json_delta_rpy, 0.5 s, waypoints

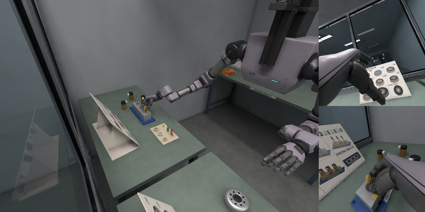R 518 -560 95, 65 23 -73, 34 -94 1, 10, tips 15 31 124, 21 56 126, 5 54 125, -12 43 56, -28 40 51. L 411 263 280, 78 -24 -58, -62 -22 -75, 96, tips 15 12 123, 26 -105 124, 5 -106 125, -16 -106 122, -40 -102 103. Base. Camera 960 384 786, -44 -72 -54, -85 52 0

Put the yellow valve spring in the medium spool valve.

{"right": {"position": {"x": -2.9, "y": -1.3, "z": 8.8}, "rotation": {"roll": 0.0, "pitch": 0.0, "yaw": 0.5}, "grip": 0.20, "thumb": {"thumb_x": 0.0, "thumb_y": -6.5, "thumb_z": 0.0}, "index": {"index_x": 1.1, "index_y": 6.5, "index_z": 0.1}, "middle": {"middle_x": 0.0, "middle_y": 7.3, "middle_z": 0.0}, "ring": {"ring_x": 0.2, "ring_y": -0.7, "ring_z": 0.7}, "little": {"little_x": 0.0, "little_y": 0.0, "little_z": 1.0}}}
